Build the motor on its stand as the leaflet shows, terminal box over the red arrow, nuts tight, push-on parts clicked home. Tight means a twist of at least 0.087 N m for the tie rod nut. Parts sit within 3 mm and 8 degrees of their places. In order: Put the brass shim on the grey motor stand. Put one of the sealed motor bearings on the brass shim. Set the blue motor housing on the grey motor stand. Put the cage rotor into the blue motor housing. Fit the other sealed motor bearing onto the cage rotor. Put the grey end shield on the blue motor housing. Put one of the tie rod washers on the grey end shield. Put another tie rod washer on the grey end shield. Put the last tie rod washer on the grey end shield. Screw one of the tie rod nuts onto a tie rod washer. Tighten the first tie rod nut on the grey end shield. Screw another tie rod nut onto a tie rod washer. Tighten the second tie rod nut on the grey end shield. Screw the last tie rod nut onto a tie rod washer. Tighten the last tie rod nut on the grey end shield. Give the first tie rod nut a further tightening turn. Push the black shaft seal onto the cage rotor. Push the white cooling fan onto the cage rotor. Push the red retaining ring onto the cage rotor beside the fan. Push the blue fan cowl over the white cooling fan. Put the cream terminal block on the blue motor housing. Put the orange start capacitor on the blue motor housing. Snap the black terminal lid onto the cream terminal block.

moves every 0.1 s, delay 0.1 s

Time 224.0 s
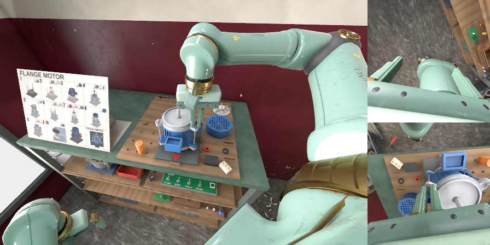C542 R510573328500600500401500516009e582523330 L417647268500600500584500554110e445617208 E466543

R500499499500558500500
R499499499500558500500
R499499499500557500500
R499499499500550500500e499502501
R499499499500540500500
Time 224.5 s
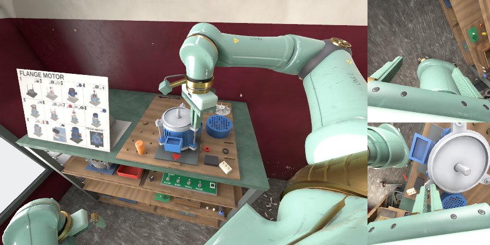C542 R510573328500600500471500596009e581526331 L417647268500600500584500554110e445617208 E466543

R499499499500523500500
R499499499500507500514
R499499499500500501503
R500499499500496501500
R501498499500476500500
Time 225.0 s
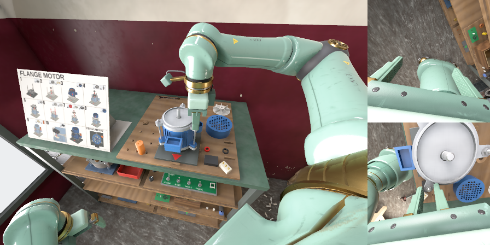C542 R510573328500600500509500600021e581527332 L417647269500600500584500554110e445617208 E466543

R500497500500454500500
R500497500500445500500
R500499499500443500500
R500500499500443500500e501493498
R500499500500444500503
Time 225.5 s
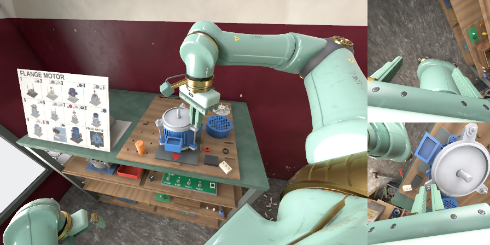C542 R510573328500600500434500575012e581525331 L417647269500600500584500554110e445617208 E466543

R501499500500444500500
R500500500500444500500
R500500500500443500500
R500499499500443500500
R500499499500444500500e500493498
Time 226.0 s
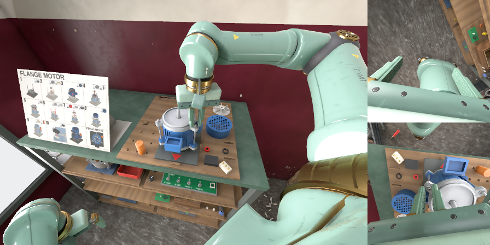C542 R510573328500600500403500477015e582522330 L417647269500600500584500554110e445617208 E466543

R501499500500444500500
R501499500500444500500
R500500500500443500500
R500500499499443500500
R500499499499444500500e501494498
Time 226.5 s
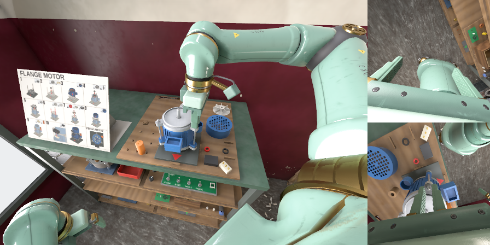C542 R510573328500600500476500403015e582520330 L417647269500600500584500554110e445617208 E466543

R500499500500444500500
R500499500500443500500
R500500499500444500500
R500500499500443500500
R500499500500443500500e500494498
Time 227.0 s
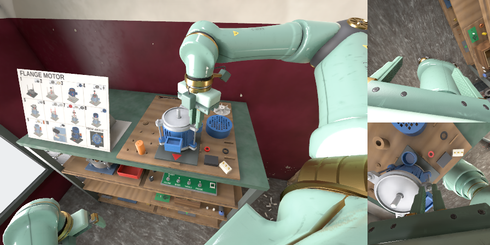C542 R510573328500600500575500434015e582517329 L417647269500600500584500554110e445617208 E466543

R501500500499444500500
R501501499499444500500
R500503500500448500500
R500502500500468500500
R500500499500489500485
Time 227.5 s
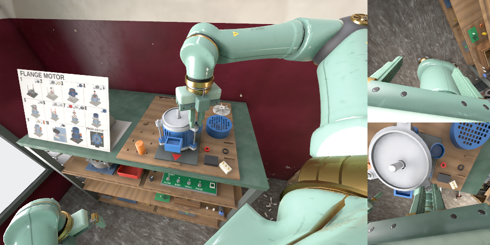C542 R510574328500600500594500533015e582516328 L416647269500600499584500554110e444617208 E466543

hold
hold
hold
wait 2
R500499499500525500500
R500499499500550500500e500500500
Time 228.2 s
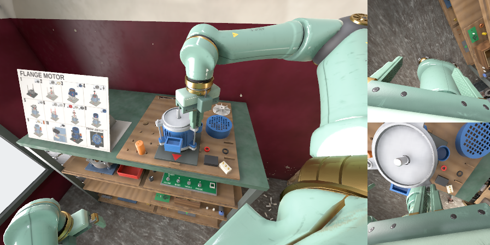C542 R510574328500600500591500542009e582516328 L416647269500600500584500554110e444617208 E466543

R500499499500557500500
R500499499500558500500
R500499499500558500500
R500499499500558500500
R500499499501558500500
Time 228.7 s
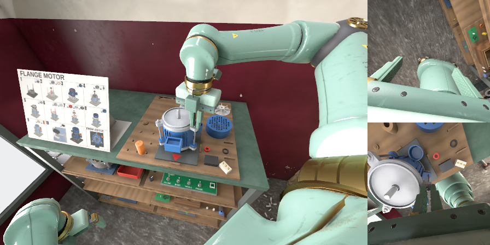C542 R510574328500600500582500443009e582518329 L416647269500600499584500554110e444617208 E466543

R500499499501559500500e499503501
R500499499500559500500
R500499499500558500500
R500499499500557500500e500503501
R500499499500558500500
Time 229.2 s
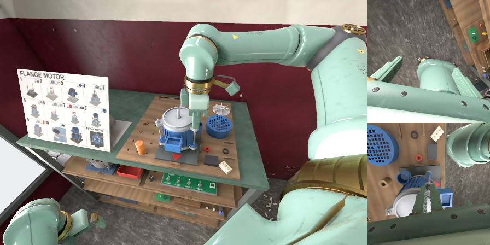C542 R510574328500600500484500401009e582520330 L417647269500600500584500554110e444617208 E466543

R500499499501559500500
R500499499501558500500
R500499499500557500500e501504501
R500500499500558500500
R500499499500558500500
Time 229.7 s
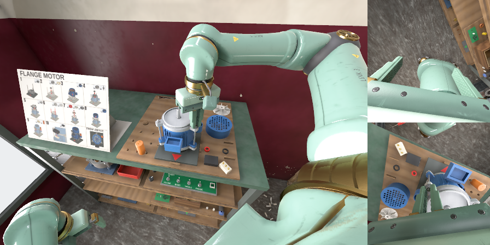C542 R510574328500600500404500471009e582523330 L416647269500600499584500554110e444617208 E466543

R500499499500558500500e499503501
R500499499500558500500
R500499499500558500500
R500499499500558500500
R500500499500556500500
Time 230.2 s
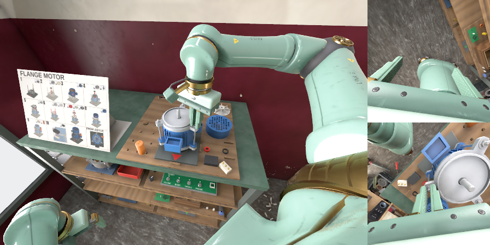C542 R510574328500600500433500574009e582526331 L416647269500600500584500554110e444617208 E466543

R499499499500550500500e499501501
R499499499500540500500
R500499499500523500500
R500499499500507500515
R500499499500501500503
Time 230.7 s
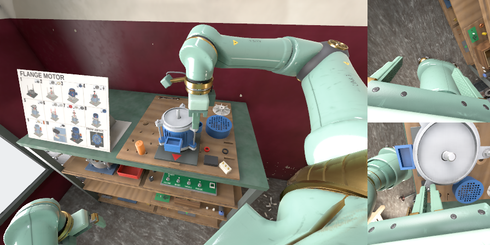C542 R510574328500600500508500600009e581527332 L416647269500600500584500554110e444617208 E466543

R500499499500496500500
R499498499499475500500
R500496499499454500500
R500497499500445500500
R500499500500444500500
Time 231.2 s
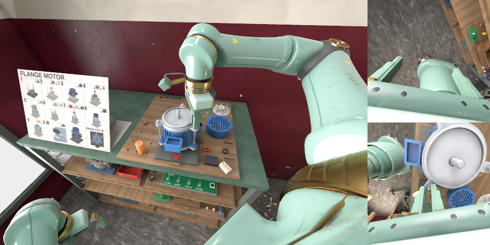C542 R510573328500600500472500596012e581526332 L416647269500600500584500554110e444617208 E466543

R500500500500444500500
R500499500500444500503
R501499500500444500500e503492497
R501499500500443500500
R500499499500443500500
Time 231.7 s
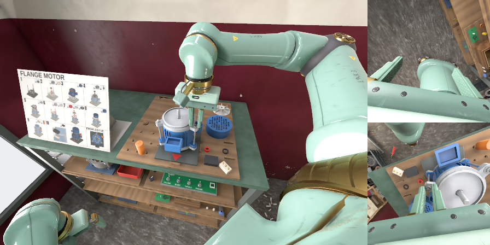C542 R510573328500600500402500520015e581523331 L417647269501600500584500554110e444617208 E466543

R500500499499444500500
R500500499499444500500
R500499500500444500500
R500499500500444500500
R500499500500443501500e502493497
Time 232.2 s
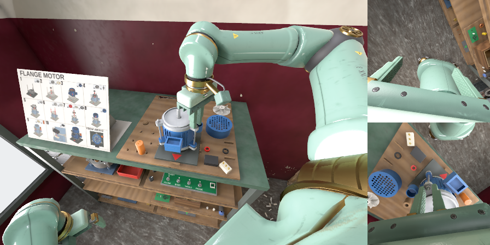C542 R510573328500600500437500422015e581521330 L417647269500600500584500554110e445617208 E466543

R500500500500443501500
R501500499500444500500
R501500499500444499500
R500499500499443500500
R500499500499444500500
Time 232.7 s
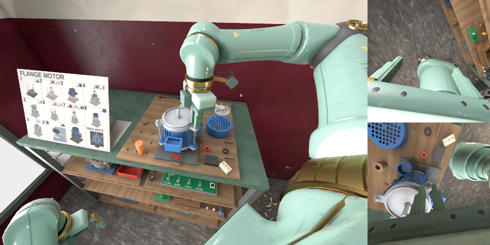C542 R510573328500600501540500408015e582518329 L417647269500600500584500554110e445617208 E466543

R500499499500444500500
R500500499500443500500e500493498
R500500500500443500500
R500501500500443500500
R500503500500448500500
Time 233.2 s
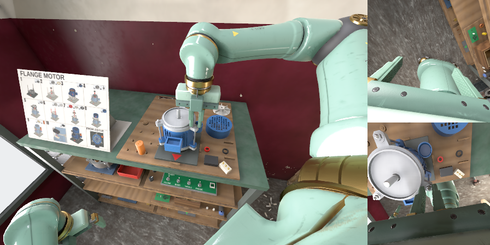C542 R510573328500600500600500493015e582516328 L416647269500600500584500554110e444617208 E466543

R501502499500468500500
R501500499500489500485
hold
hold
hold
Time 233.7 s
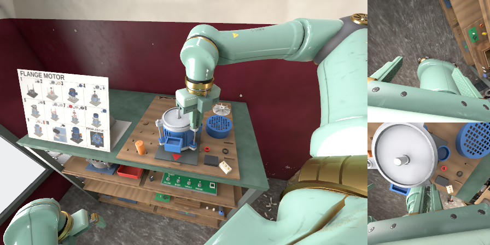C542 R510574328500600500590500543009e582516328 L416647269500600500584500554110e444617208 E466543

hold
hold
R500500500500525500500
R500500500500550500500
R500500500500557500500e499500500
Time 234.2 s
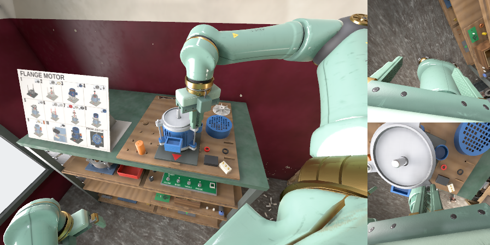C542 R510574328500600500596500528009e582516329 L416647269500600500584500554110e444617208 E466543

R500500500500557500500
R500500500500558500500
R500500500500559500500
R500500500501558500500
R500500500501558500500
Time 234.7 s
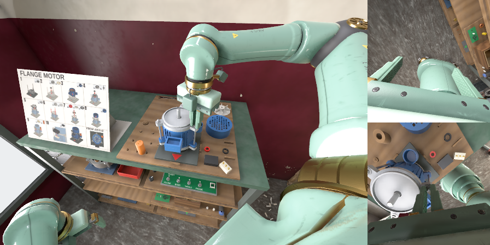C542 R510574328500600500567500426009e582518329 L417647269501600500584500554110e445617208 E466543

R500500500500557500500
R500500499500558500500e500503501
R500500499500558500500
R500500499500558500500
R500500499500558500500
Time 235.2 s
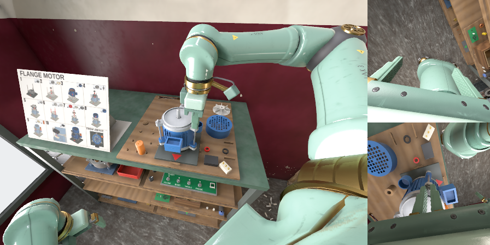C542 R510574328500600500462500407009e582520330 L416647269500600500584500554110e444617208 E466543

R500500499500557500500
R500500499500558500500e500501500
R500500499500557500500
R500500499500548500500
R500500499500538499500
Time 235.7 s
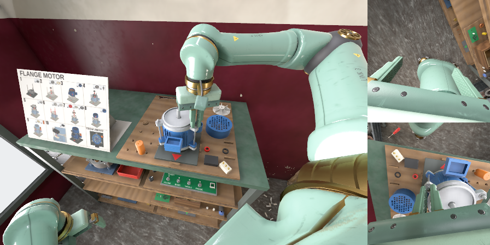C542 R510574328500600500400500493009e582522330 L417647269500600500584500554110e445617208 E466543

R500500499500534499500
R500500499500534500500
R500499499500534500500
R499499499500534500500
R499499499500534500500
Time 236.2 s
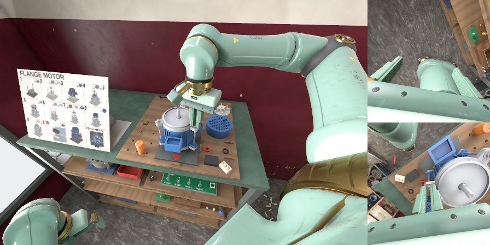C542 R510574328500600500418500558009e582525331 L417647269500600500584500554110e445617208 E466543

R499499499500531500500
R499499499500519500500
R499499499500507501500
hold
hold
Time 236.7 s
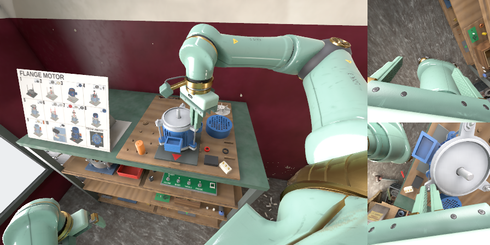C542 R510574328500600500450500586009e581526331 L417647269500600500584500554110e445617208 E466543

R499499499500500500515
R499499499500500500503
hold
hold
hold
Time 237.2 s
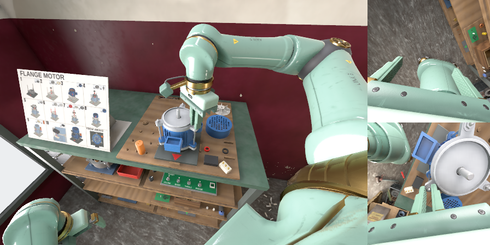C542 R510574328500600500450500587012e581526331 L417647269500600500584500554110e445617208 E466543

hold
hold
hold
hold
R501488499
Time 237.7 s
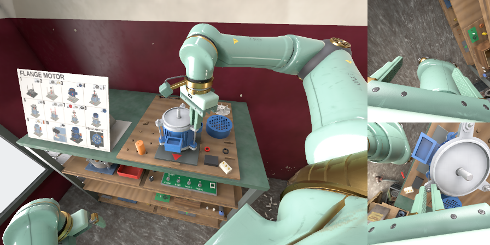C542 R510574328500600500450500587012e581526331 L417647269500600500584500554110e445617208 E466543

R500477500500498500500
R499478503500486500500
R498483507500472500500e497485497
R497490511500460500500
R496495512500452500500
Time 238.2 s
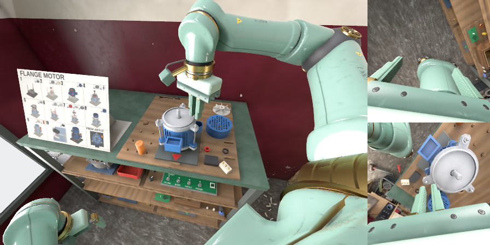C542 R509565330500600500427500568012e581521330 L417647269500600500584500554110e445617208 E466543

R495498513500449500500
R495498513500448500503
R496498513500448500500
R496497513500448500500
R496497513501448500500
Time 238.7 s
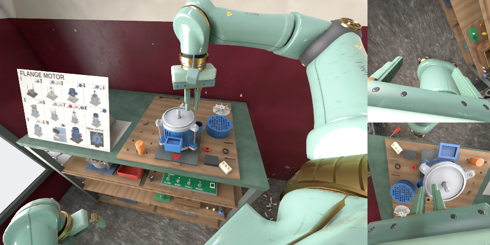C542 R507563338500600499403500476015e578518331 L417647269500600500584500554110e444617208 E466543

R495498513501449501500
R495499513500449501500
R496499513500448500500
R496501513500449500500
R496503513500449500500e495493499
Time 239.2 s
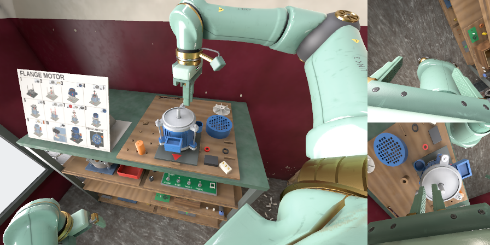C542 R504563345500600500468500405015e575515331 L417647269500600500584500554110e444617208 E466543

R496503513500448500500
R495503512500448500500
R495504513500449500500
R496505513500449501500
R496504512500450501500
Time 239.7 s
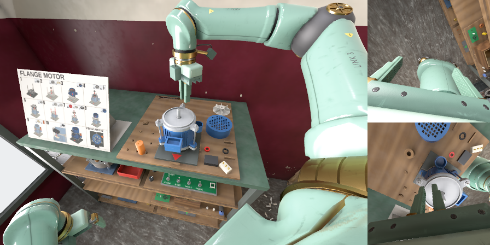C542 R502565353500600500562500421015e571512331 L417647269500600500584500554110e445617208 E466543

R497504512500453500500
R497503509500463500500
R498501506500475500500
R499500502500488500500
R500500500
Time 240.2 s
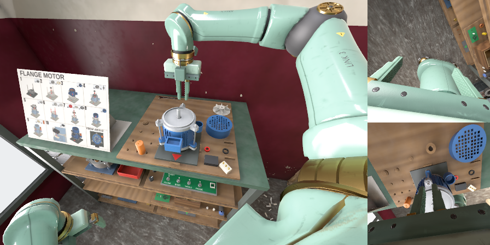C542 R500567358500600500598500478015e568512332 L417647269500600500584500554110e445617208 E466543

hold
hold
R500506500
R500511499
R500512499
R500509500
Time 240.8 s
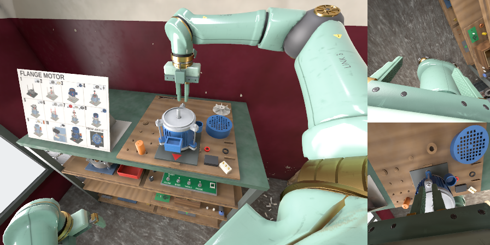C542 R500570358500600500598500479015e567513332 L417647269500600500584500554110e445617208 E466543

R500507500
R501506499
R501504499
R500501500501500500485
hold
